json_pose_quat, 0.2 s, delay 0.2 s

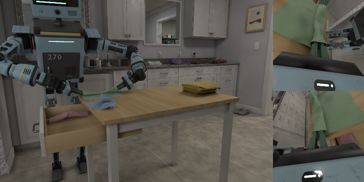R 385 67 788, -23 85 -47, 90 0 -44, 9. L 385 325 789, -23 -85 -47, -90 0 44, 8. Base. Camera 1630 -150 1017, -87 45 -18, 46 89 -1
{"right": {"position": [0.385, 0.067, 0.788], "rotation": [0.474, -0.678, -0.526, -0.196], "gripper": 0.009}, "left": {"position": [0.385, 0.325, 0.789], "rotation": [0.475, 0.680, -0.523, 0.195], "gripper": 0.008}, "base": [0.000, 0.000, 0.000]}

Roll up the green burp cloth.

{"right": {"position": [0.384, 0.050, 0.793], "rotation": [0.454, -0.671, -0.543, -0.220], "gripper": 0.010}, "left": {"position": [0.384, 0.342, 0.794], "rotation": [0.452, 0.674, -0.542, 0.219], "gripper": 0.009}}
